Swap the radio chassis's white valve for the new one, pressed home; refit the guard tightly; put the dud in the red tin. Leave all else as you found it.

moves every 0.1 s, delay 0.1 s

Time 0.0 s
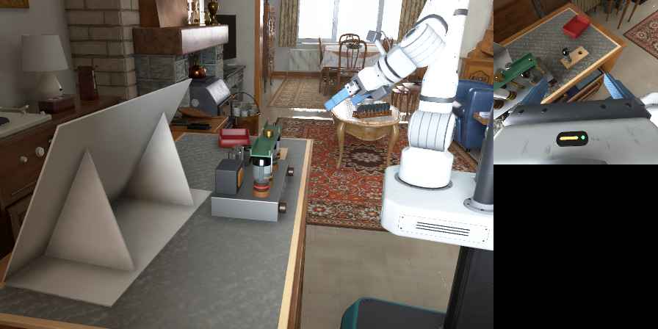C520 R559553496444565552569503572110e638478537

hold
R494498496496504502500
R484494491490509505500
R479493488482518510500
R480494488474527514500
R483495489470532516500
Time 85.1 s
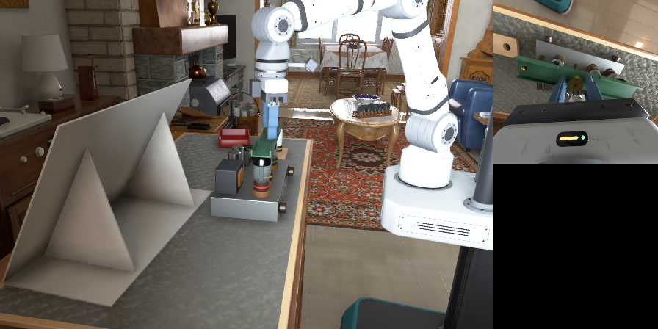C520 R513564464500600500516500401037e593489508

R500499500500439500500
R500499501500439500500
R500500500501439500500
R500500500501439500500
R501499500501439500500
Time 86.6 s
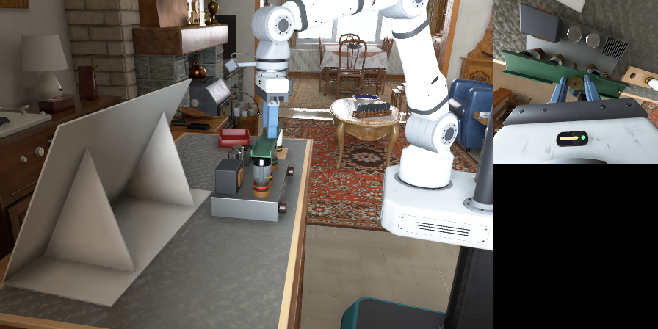C520 R513564464500600500479500598028e593489508

R500500500500546500500
R500500500499559500500
R500500500500561501500
R500500501500562501500
R500500501500562500500
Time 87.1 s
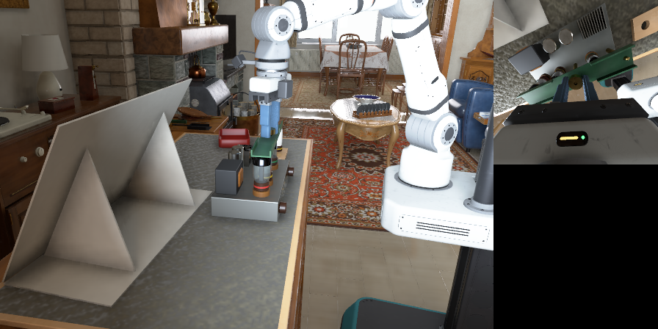C520 R513564463500600500560500580027e593489508

R500500501499561500500
R500500501499561500500
R500500501500562500500
R501500501500562500500
R501500501500561500500
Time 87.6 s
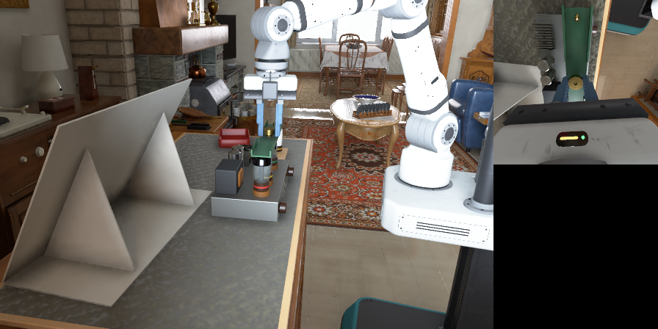C520 R512564463500600500598500481027e593489508

R501500501500561500500
R501500501500561500500
R501500501500561501500
R501500501500562501500
R501500500500562500500
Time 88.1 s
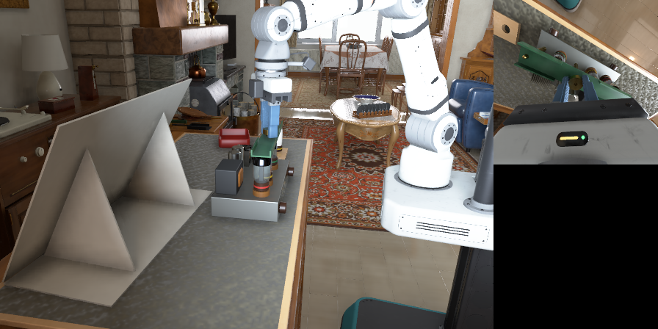C520 R513564464500600500527500404026e593489508

R501500500500561500500
R501500500500561500500
R501500500500561501500
R501500500500561501500
R501500500500561501500
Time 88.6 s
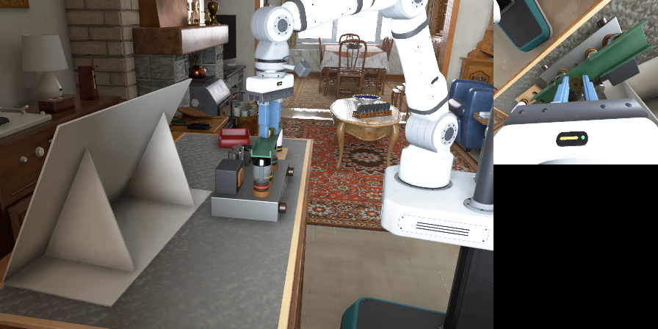C520 R513564464500600500426500432025e593489508

R501500500499562501500
R501500500499562501500
R501500500500561501500
R501500500500561501500
R501500500500558501500
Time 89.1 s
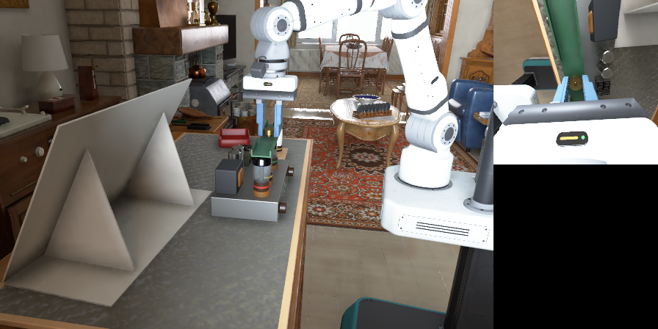C520 R513564464501600500407500536025e593489508

R501500500500537501500
R501500500500514501500
hold
hold
R501500500500499500515
R501500500500495500512
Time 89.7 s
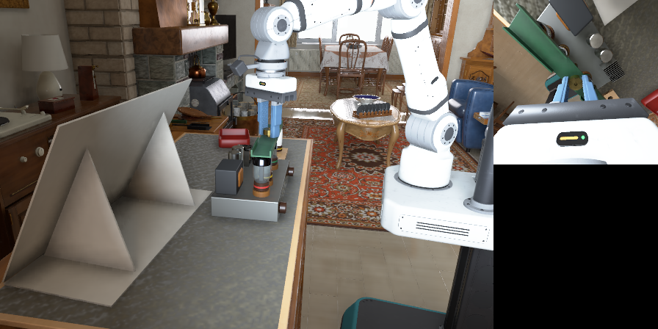C520 R513564464500600500431500572025e593489508

R501500500500475500500
R501500500500453500500
R501500500500441500500
R501500500500438500500
R500500500500438500500
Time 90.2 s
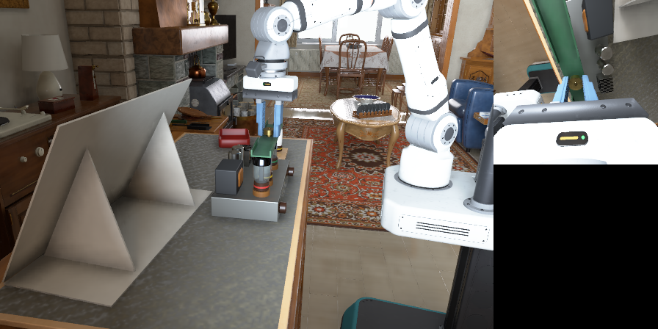C520 R513564464500600500403500526030e593489508

R500500500501439500500
R500500501501439500500
R500500500500439499500
R500500500500439499500
R500500500500439500500
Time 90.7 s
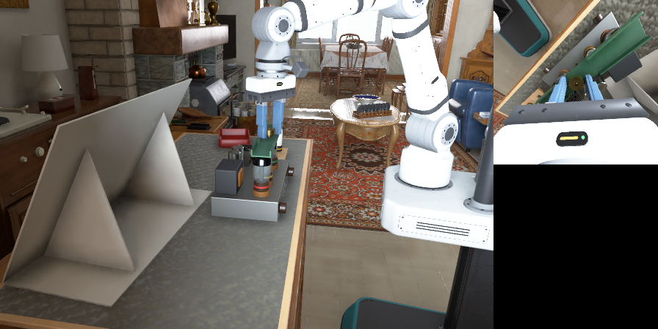C520 R513564464500600500426500432037e593489508

R500499500500439500500
R500499500501439500500
R500500500501439500500
R501500500501439499500
R501500501500440499500
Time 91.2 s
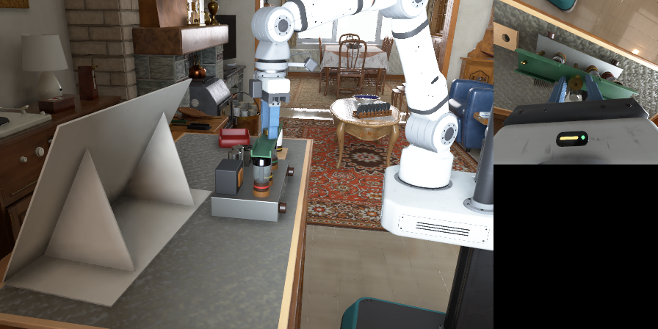C520 R513564464500600500538500407037e593489508

R500500500500440500500
R499500500500439500500
R500499500501439500500
R500500500501439500500
R500500500500439500500
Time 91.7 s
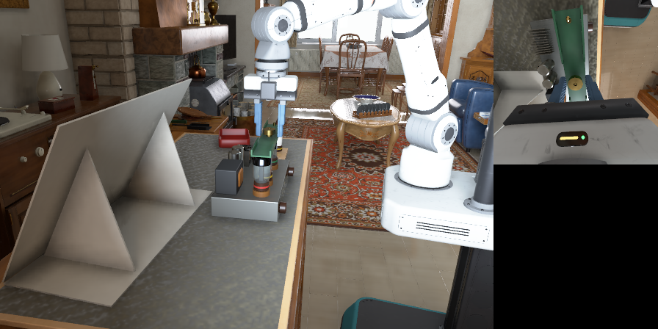C520 R513564464500600500600500491037e593489508

R500500500500439499500
R500500500501439500500
R500500500500439500500
R501499500500440500500
R500500500500440500500
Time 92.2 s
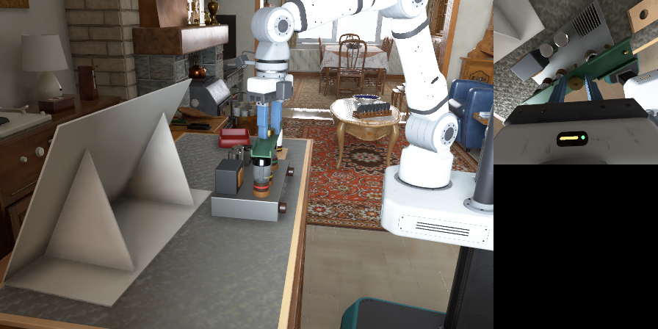C520 R513564464500600500553500585037e593489508

R500500500501443500480
R500500500500461500500
R500500500500486500500
R500500500500520500500
R500500500500546500500
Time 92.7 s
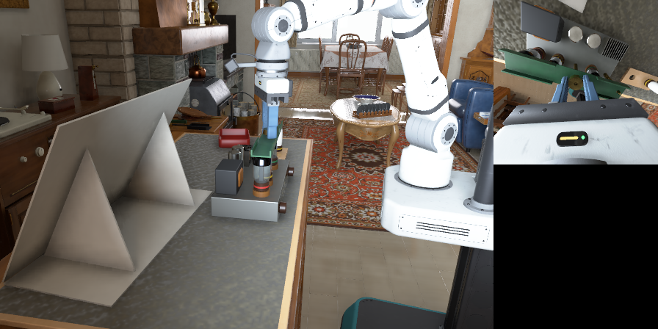C520 R513564464500600500479500598027e593489508

R500500500500559500500
R500500500500561500500
R500500500500561500500
R500500501500562501500
R500500501500562501500
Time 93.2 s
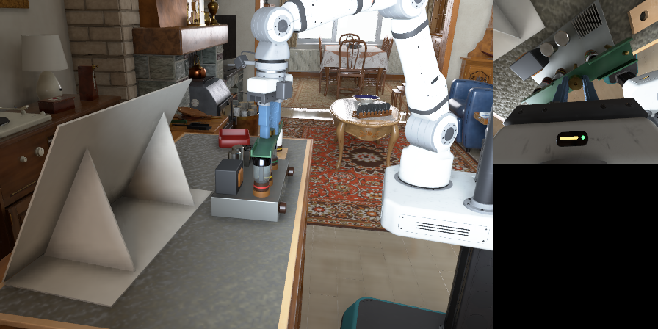C520 R513565463500600500569500573027e593489508

R500500501499561501500
R501500501499561501500
R501500501500562501500
R501500501500562500500
R501500501500561500500
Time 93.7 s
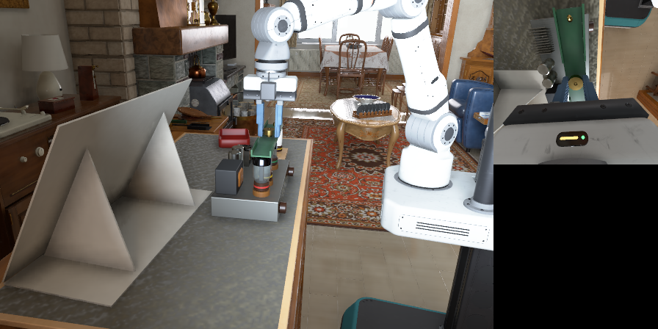C520 R512565463500600500596500470027e593489508

R501500501500561500500
R501500501500561500500
R501500501500561500500
R501500501500561501500
R501500500500562501500
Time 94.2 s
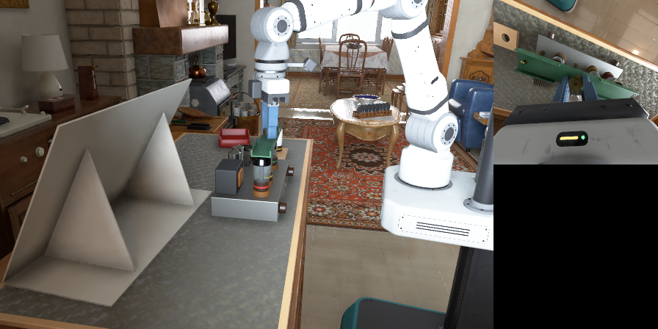C520 R512565464500600500517500401027e593489508

R501500500500562500500
R501500500499561500500
R501500500499561501500
R501500500499561501500
R501500500500561501500
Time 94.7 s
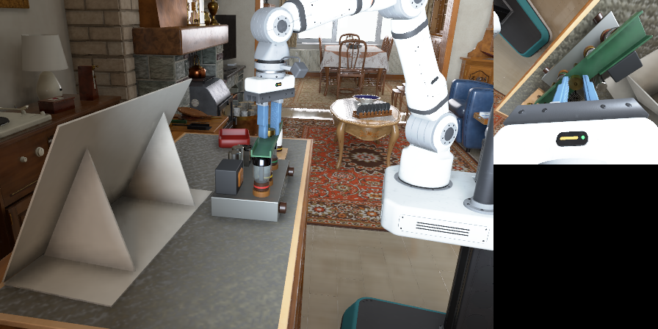C520 R512565464500600500419500441026e593489508

R501500500500562501500
R501500500499562501500
R501500500499561501500
R501500500500557501500
R501500500500537500500
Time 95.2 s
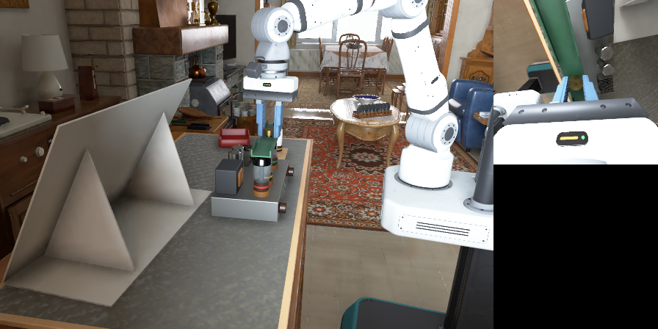C520 R513565464500600500411500546026e593489508

R501500500500515500500
hold
hold
R500500500500499500515
R500500500500494500511
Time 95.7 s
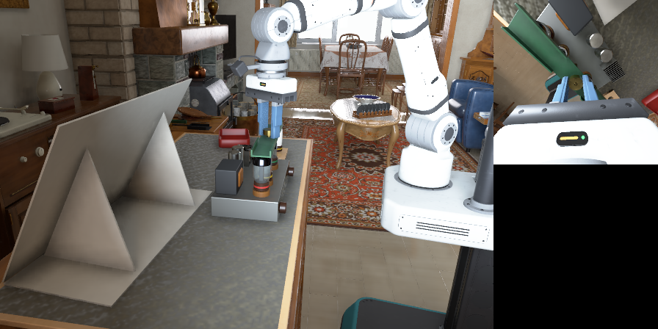C520 R513565464500600500431500573026e593489508

R500500500500474500500
R500500500501453500500
R501500500501442500500
R501500500500439499500
R500500500500439499500
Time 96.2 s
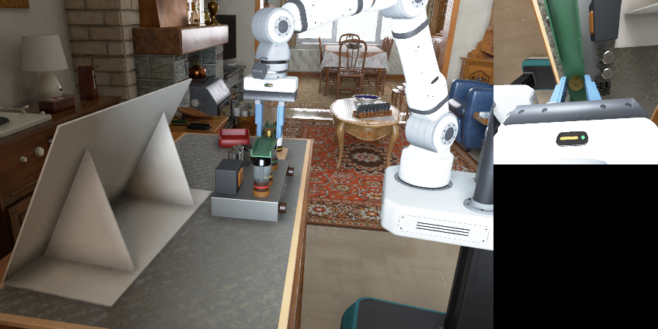C520 R513565464500600500401500514037e593489508

R499500500500439500500
R500500500500439500500
R501499500501439500500
R500499500501439500500
R500500500500439499500
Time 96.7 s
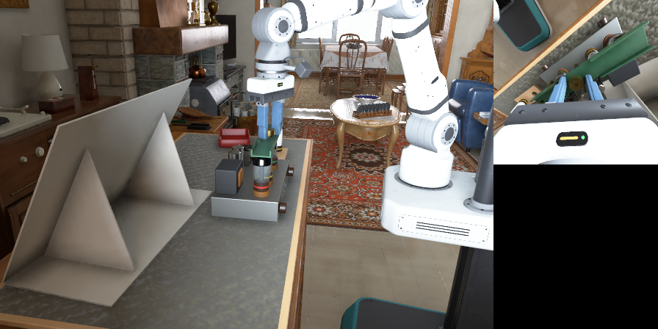C520 R513565464500600500434500425037e593489508

R500500500500440499500
R500500500500440500500
R500500500500439500500
R500500500501439500500
R500500500501439500500
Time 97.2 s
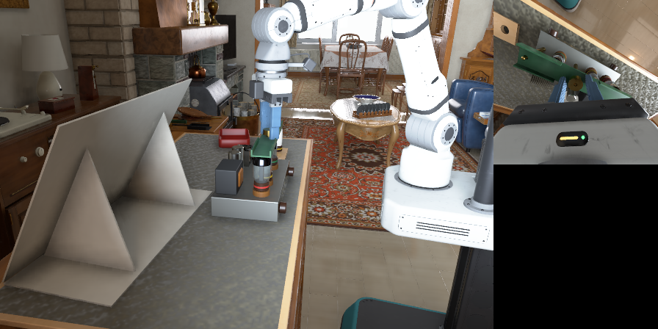C520 R513565464500600500547500412037e593489508

R500500500501439500500
R500499501500439499500
R500499500500439499500
R500500500500439500500
R501500500500439500500
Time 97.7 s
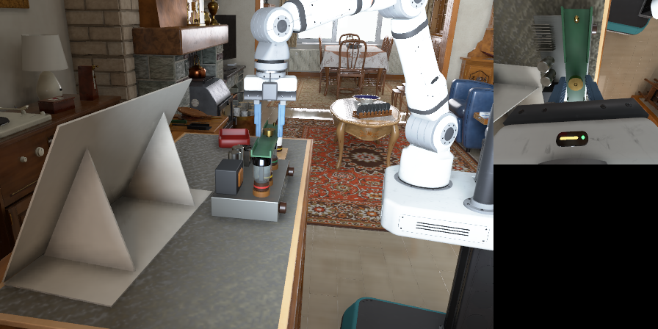C520 R513565464500600500600500502037e593489508

R501500500501440500500
R500500500501440500500
R500500500500439500500
R500499500500439500500
R500500500500439500500
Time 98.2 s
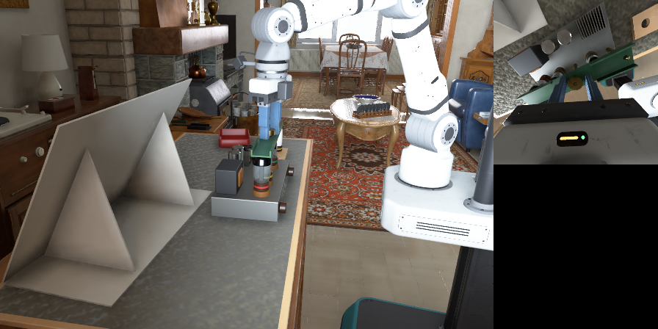C520 R513565464500600500544500590037e593489508

R500500500500443500480
R500500500500462500500
R500499500500486500500
R500500500500519500500
R500500500500546500500
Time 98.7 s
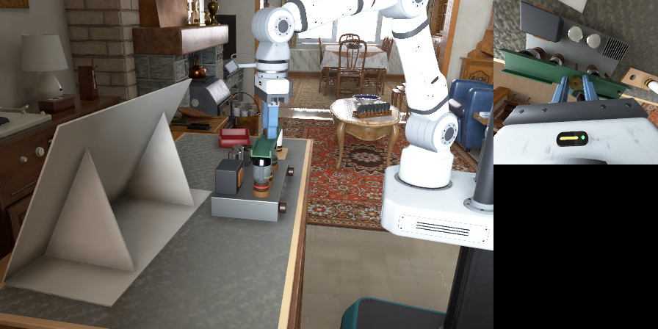C520 R513565464500600500482500598027e593489508

R500500500500559500500
R500500500500562500500
R500500501500562500500
R500500501500561500500
R500500501500561501500
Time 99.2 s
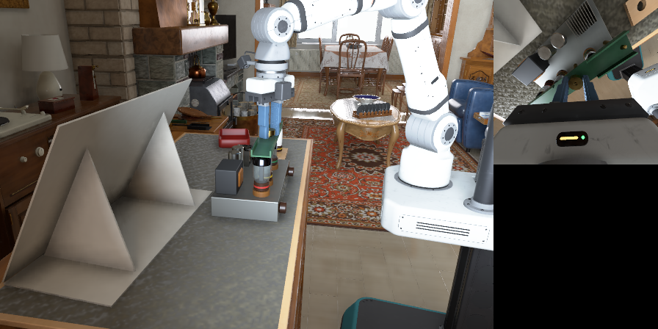C520 R513565463500600500577500564027e593489508

R500500501500561501500
R500500501499562501500
R501500501499562501500
R501500501500561501500
R501500501500561500500
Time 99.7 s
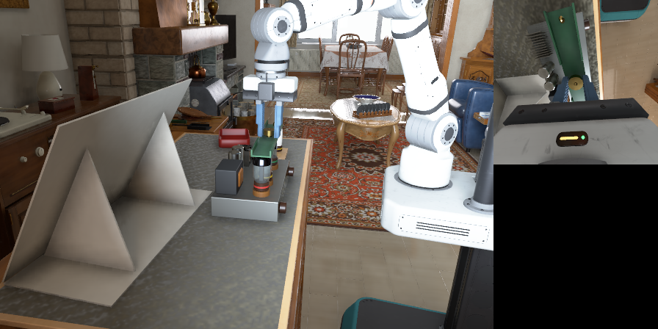C520 R512565463500600500592500460027e593489508

R501500501500561500500
R501500501500562501500
R501500501500562501500
R502500501500561500500
R502500500500561500500
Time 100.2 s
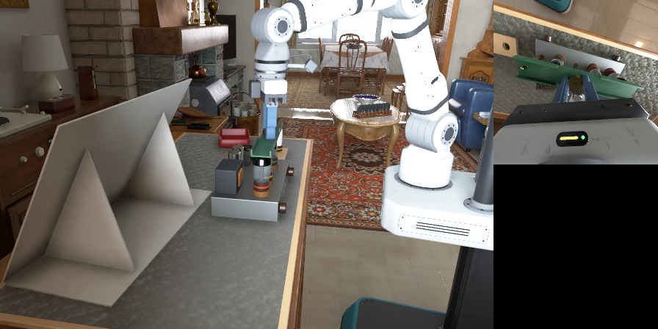C520 R512565464500600500505500400027e593489508

R502500500500561500500
R502500500500561500500
R502500500499561500500
R501500500499562501500
R501500500500562501500
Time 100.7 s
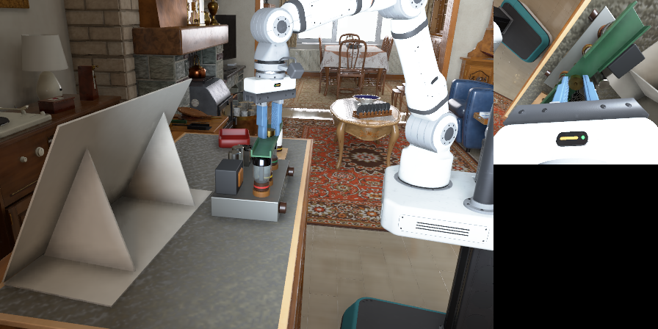C520 R512565464500600500413500450027e593489508

R501500500500561501500
R501500499500561501500
R501500499500561501500
R501500499500558501500
R500500500500537501500
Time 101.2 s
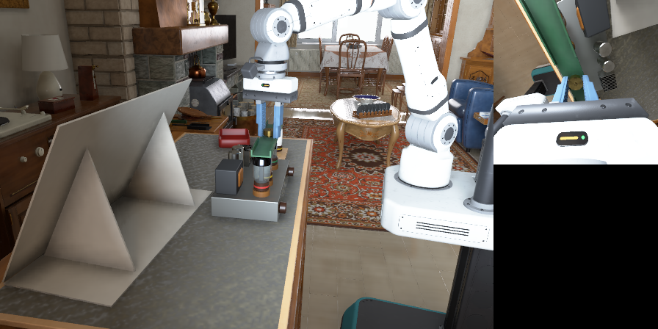C520 R513565464501600500416501555027e592490508

R500500500500514501500
hold
hold
R500500500500500501515
R500500500500495501510
R500500500500476500500
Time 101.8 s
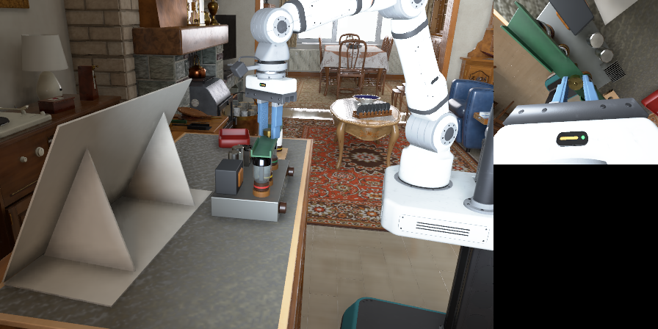C520 R513565464501600500431501572030e593489508

R500500500500455500500
R500500500500444500500
R500500500501441500500
R500500500501441500500
R500500500500441500500
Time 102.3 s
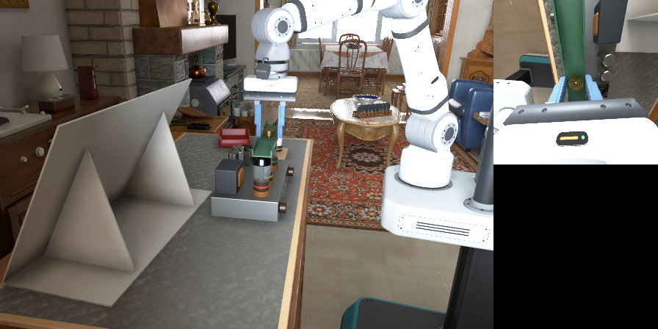C520 R513565464500600500400500505037e593489508

R500500500500441499500
R500500500500441499500
R500500500500442500500
R501500500500442500500
R500500500501441500500
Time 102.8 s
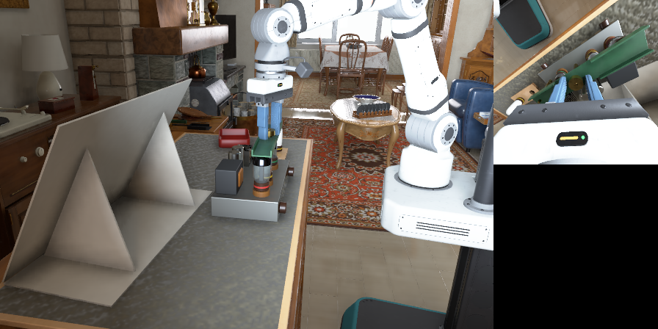C520 R513565464500600500438500421037e593489508

R500500500501441500500
R500500500501441500500
R500500500501441499500
R500500500500441499500
R500500500500442499500
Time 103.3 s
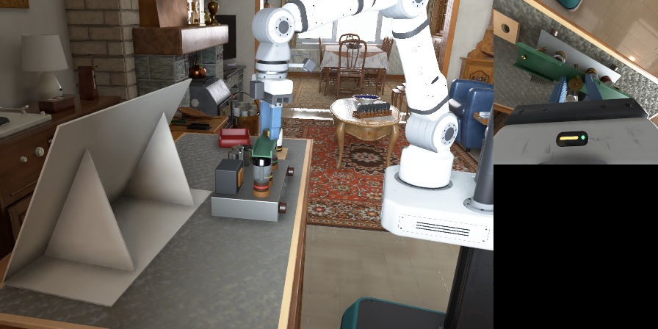C520 R513565464500600500548500412037e593489508

R501500501500442500500
R500500500500441500500
R500500500501441500500
R500500500501441500500
R500500500500441500500
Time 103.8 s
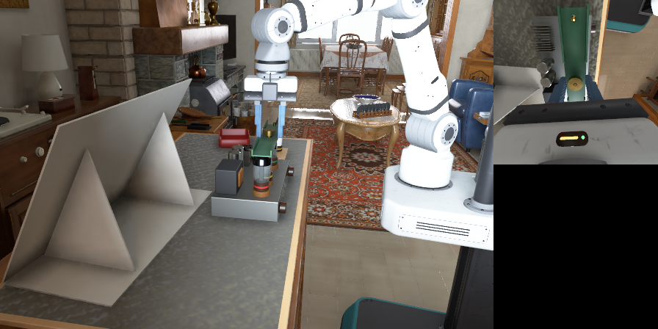C520 R513565464500600500600500499037e593489508

R500500500500445500480
R500500500500463500500
R500500500500487500500
R500500500500520500500
R500500501500547500500
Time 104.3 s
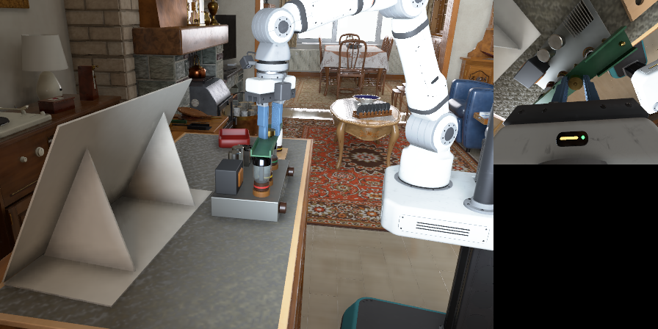C520 R513565463500600500574500567028e593489508

R500500501500560500500
R500500501500563500500
R501500501500563500500
R501500501500563501500
R501500501500563501500
